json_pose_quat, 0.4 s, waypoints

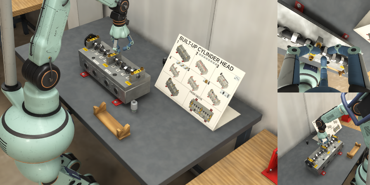R 422 68 1014, 1 0 -100, 1 -100 0, 22, tips 0 -19 133, 17 9 133, -16 9 132. Base. Camera -476 -1208 1988, 49 61 -62, 79 -62 1
{"arm": {"position": [0.422, 0.068, 1.014], "rotation": [0.001, 1.000, 0.003, 0.006], "gripper": 0.022, "thumb": [0.000, -0.019, 0.133], "index": [0.017, 0.009, 0.133], "middle": [-0.016, 0.009, 0.132]}, "base": [0.000, 0.000, 0.000]}

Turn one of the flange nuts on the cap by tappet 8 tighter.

{"arm": {"position": [0.423, -0.070, 1.020], "rotation": [0.005, 0.987, 0.164, 0.006], "thumb": [0.000, -0.018, 0.133], "index": [0.016, 0.009, 0.132]}}
